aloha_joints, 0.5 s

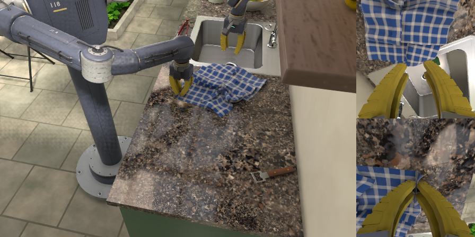R joints 83 -20 -101 75 -122 95 -52, 437 283 6, -1 0 -100, -88 -48 1, 1. L joints 85 85 -86 108 125 -109 -6, 439 570 122, 0 -1 -100, -90 -44 0, 40. Camera 1191 -277 837, -55 40 -73, 59 81 0
[1.491, 1.488, -1.497, 1.892, 2.178, -1.899, -0.099, 0.36, 1.445, -0.350, -1.768, 1.301, -2.136, 1.664, -0.906, 0.01]

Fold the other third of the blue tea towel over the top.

[1.491, 1.487, -1.497, 1.892, 2.178, -1.899, -0.099, 0.35, 1.474, -0.307, -1.757, 1.346, -2.122, 1.673, -0.913, 0.01]
